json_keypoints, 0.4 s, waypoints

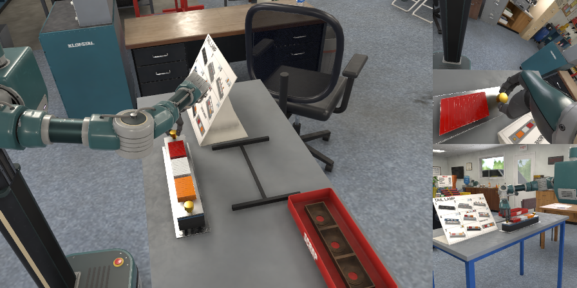R 469 135 94, 0 -1 -100, -83 56 -1, 19, tips 13 29 124, 24 62 125, 7 64 125, -10 43 56, -22 42 51. Base. Camera 548 -892 828, 5 78 -62, 99 -11 -5
{"arm": {"points": [468.4, 136.2, 214.5, 485.2, 123.6, 94.7, 452.7, 145.9, 94.3], "thumb": [13.5, 28.9, 123.6], "index": [24.1, 62.4, 125.5], "middle": [6.6, 64.0, 124.7], "ring": [-10.1, 43.3, 55.7], "little": [-21.8, 41.7, 50.8]}, "base": [0.0, 0.0, 0.000]}

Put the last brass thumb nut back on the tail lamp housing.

{"arm": {"points": [468.7, 134.0, 213.7, 470.7, 120.9, 93.8, 467.3, 145.3, 93.6], "thumb": [18.4, 54.8, 114.6], "index": [20.9, 47.5, 120.5], "middle": [5.6, 52.0, 120.7], "ring": [-10.1, 43.0, 55.6], "little": [-21.3, 41.6, 51.1]}, "base": [0.2, 0.1, 0.000]}
